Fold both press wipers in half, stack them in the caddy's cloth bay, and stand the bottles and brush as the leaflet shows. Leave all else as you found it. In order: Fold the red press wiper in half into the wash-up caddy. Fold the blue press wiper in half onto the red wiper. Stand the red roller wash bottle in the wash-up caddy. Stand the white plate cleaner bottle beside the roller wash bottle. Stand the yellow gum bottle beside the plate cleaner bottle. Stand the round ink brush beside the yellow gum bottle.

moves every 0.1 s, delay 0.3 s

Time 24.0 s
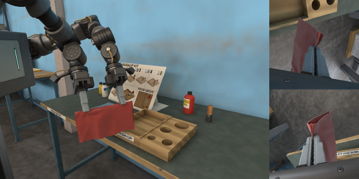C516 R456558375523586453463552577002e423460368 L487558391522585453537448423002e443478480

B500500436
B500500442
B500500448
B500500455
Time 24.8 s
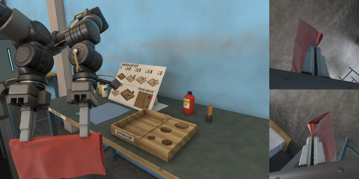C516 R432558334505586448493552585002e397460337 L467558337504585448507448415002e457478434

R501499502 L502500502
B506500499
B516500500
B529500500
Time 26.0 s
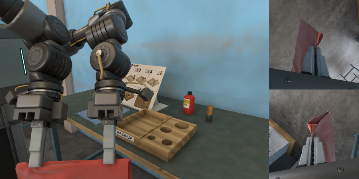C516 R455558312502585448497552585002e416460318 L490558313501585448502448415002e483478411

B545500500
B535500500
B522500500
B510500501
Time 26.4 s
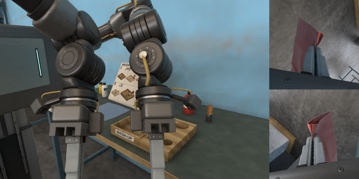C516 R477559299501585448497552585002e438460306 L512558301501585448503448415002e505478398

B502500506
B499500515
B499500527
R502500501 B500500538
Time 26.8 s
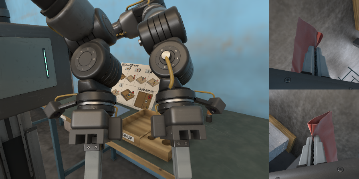C516 R484559295501585448497552585002e447460301 L519558297501585448503448415002e514478393

L503501501 B500500548
L502500502 B500500556
R499499502 L500499502 B500500564
R498499502 B500500572
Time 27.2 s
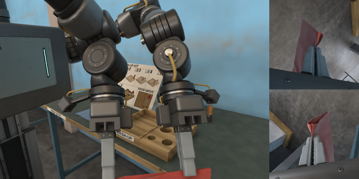C516 R491558304506585448489552585002e453460305 L525558309506585448510448415002e513478402

L500499502500499500500 B500500577
B500500580
B500500583
B500500582
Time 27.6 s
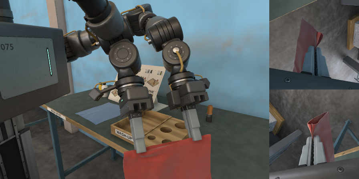C516 R505558327516585450474552581002e467460319 L538558338516585450526448419002e508478425

R499499500 B500500581
B500500577
B500500573
L500500499 B500500567
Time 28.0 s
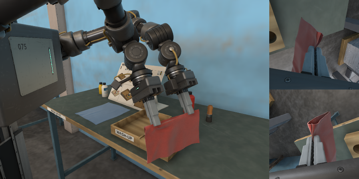C516 R516558357527585456455552573002e481460340 L545558376527585456545448428002e496478454

B500500560
L500500499 B500500550
B500500541
R500500498 L500500498 B500500531
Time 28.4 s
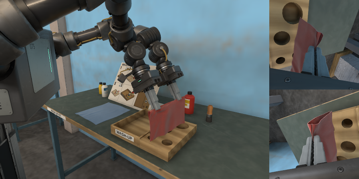C516 R519558385536585462441552562002e488460362 L544558409536585462559448439002e479478476

R500500498 L500500498 B500500519
R500500497
L501500498
hold
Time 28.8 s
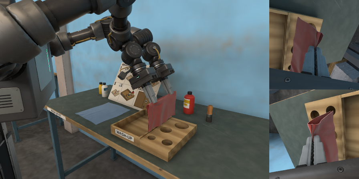C516 R519558400540585466435552555002e491460375 L541558427540585466566448446002e467478487

hold
hold
hold
hold
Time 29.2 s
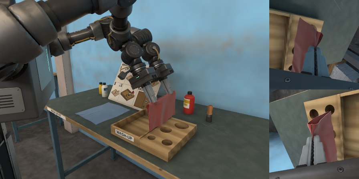C516 R519558400540585467434552554002e491460376 L541558427540585467566448446002e466478487

hold
hold
hold
hold
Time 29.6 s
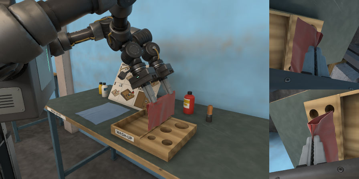C516 R519558400540585467434552554002e491460376 L541558427540585467566448446002e466478487

hold
hold
hold
hold
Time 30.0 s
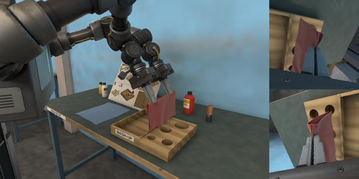C516 R519558400540585467434552554002e491460376 L541558427540585467566448446002e466478487

hold
hold
hold
hold
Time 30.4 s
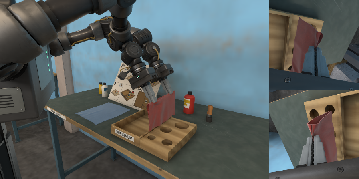C516 R519558400540585467434552554002e491460376 L541558427540585467566448446002e466478487

hold
hold
hold
hold
hold
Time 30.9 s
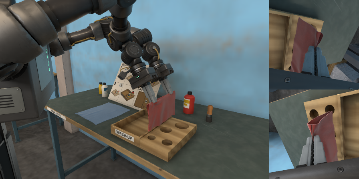C516 R519558400540585467434552554002e491460376 L541558427540585467566448446002e466478487

hold
R498502500 L499502500
R496504500 L498505500
R494507500 L496508500
R493509500 L494509501500501500500
R491512501500501500500 L492512502
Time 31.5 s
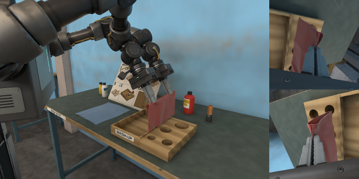C516 R518559400540585467434552554002e491460376 L540558427540585467566448446002e466478487

R489514503 L491514503500501500500
R488516505500502500500 L490516504500501500500
R488516506 L490516505
R489515506 L490516506
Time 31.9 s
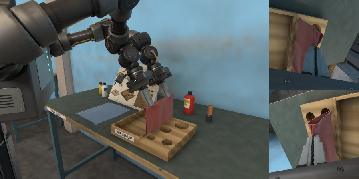C516 R516562400540585467435552555002e492462378 L538563427540585466565448445002e466480489

R489515506 L490515507
R489515506 L490515508
R490514507501500501500 L490514508501500500500
R489514508 L489515509501500501500
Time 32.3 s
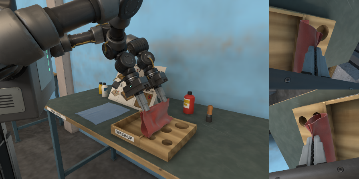C516 R511569403540585466436552556002e491467382 L534569429539585466565448444002e466484492

R489514509501500502500 L489514510502500502500
R488514510502500502500 L489514510502500502500e498502504
R488515510502500503500e498509508 L489513510502500502500
R488515510502500503500 L489513510502500503500
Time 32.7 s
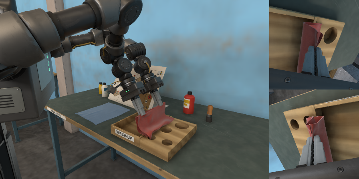C516 R507574406539586467435551556002e491472386 L530575433538586466565449444002e465487496

R488514509502500503500 L489513510503500503500
R488514509503500503500 L488514511503500503500
R489514509503500503500 L488513511503500503500
R489514509503500504500 L488514511503500504500
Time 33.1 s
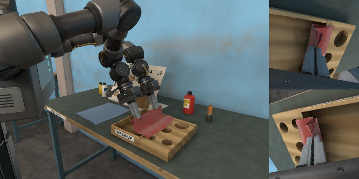C516 R503580410536588469433547558002e490476390 L525580437535588469567453442002e464488498

R488514509503500504500 L488514510504500504500
R487513510504500505500e507514498 L489514510504500504500
R487514510504500505500e510519495 L489514510504500505500
R488513509505500505500 L489514510505499505500
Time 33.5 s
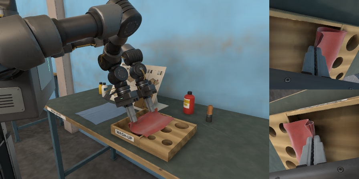C516 R498586414531591473431541560002e491482391 L520586441531591473569459440002e464490500

R489514508505500506500 L489513510505499505500
R489512508505500506500 L489511509505500505500
R489511508504500506500 L490511509505500506500
R490509507504500505500 L492509507505500505500
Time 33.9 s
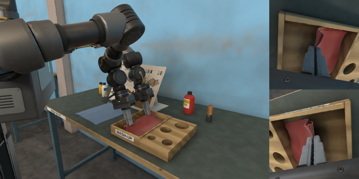C516 R494591418526594478429534562002e493487390 L516591445526594478571466439002e464491499

R493507506504500504500 L494507506504500504500
R496505503503500503500 L496505504503500503500
R497503502502500503500 L497503503502500502500
R498502501
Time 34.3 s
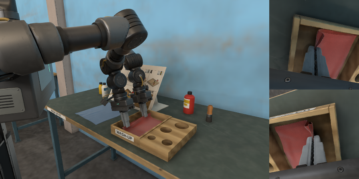C516 R490595421520597484427526563002e496491389 L512595448519597483573475437002e465492497

hold
hold
hold
hold
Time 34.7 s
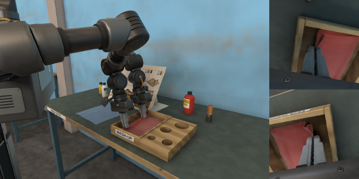C516 R489597422517598486426522564002e497492387 L511596449517597485574478436002e466492496

R500499499500500500515 L500500500500500500514
hold
R501499500
L500499499
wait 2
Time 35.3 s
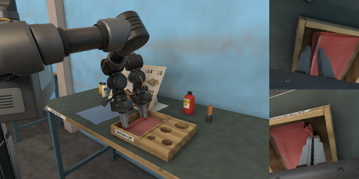C516 R489597422517598486426522564002e497492387 L511597449517598485574478436016e466492496

hold
hold
R499499500 L500499500
R499496501 L500496500
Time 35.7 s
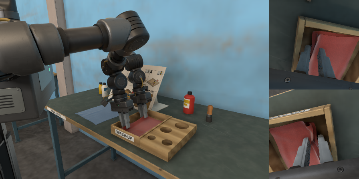C516 R489597422517598486426522564017e497492387 L511596449517597485574478436016e466492496

R498492501 L499492501
R498488501 L499488501501500501500
R498485501501500501500 L499485501e499486497
R499481501 L499482499501500501500e499483495
R501479499501499502500 L500480499501499501500
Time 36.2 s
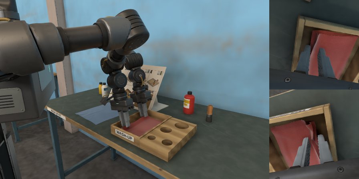C516 R488595422517598486426522564017e497491387 L511594449517597485574478436016e465491497

R502479497501499502500 L501480498502498502500
R505480495502498502500 L503481498502497502500
R506482495502496502500 L503483497502497503500
R509482493502495502500 L504482496502496503500
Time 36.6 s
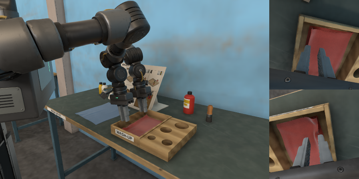C516 R488587422515598487425520564017e497486385 L511587449515598487574480436016e465485495

R509482492501495503500 L504483495502495502500
R509483492501496503500 L504484496502495502500
R509486493501496502500e504487484 L503487496501496502500
R507490494501497501500e503489487 L503490497501497502500
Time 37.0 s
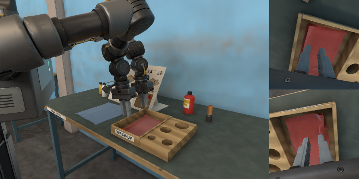C516 R491580420513599491422516560017e500480378 L512580448512599490578484440016e465480492

R505493496501497501500 L502492498501498501500
R502496498 L502494499501498501500
R501498499
hold
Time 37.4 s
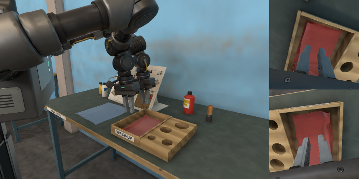C516 R494575417511599493418513556017e502475372 L514575446510599493582487444016e465477488

hold
hold
hold
B500500501
B500500509
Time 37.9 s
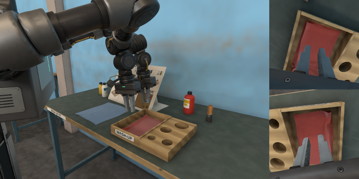C516 R495574417510599493418512556017e502474370 L514574446510599493582488445016e466476487

B500500523
L499500501 B500500539
L498500503 B500500553
R498500503 B500500563
B500500570
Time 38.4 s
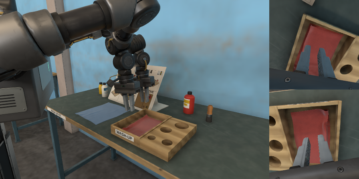C516 R494574421510599494415512552017e503474373 L512574451510599494585489448016e463476489

L499499500 B500500573
B500500572
B500500566
B500500557
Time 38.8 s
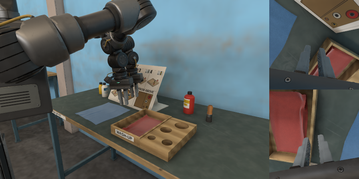C516 R485574441511599496407512535017e503475394 L497575474511599496593488465016e444476501

B500500544
B500500531
L502500498 B500500514
R502500498
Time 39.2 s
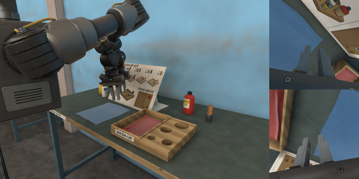C516 R473574459512599498402512518017e499475417 L479574493512599498598488482016e420476511

L502500498
L501500499
hold
hold
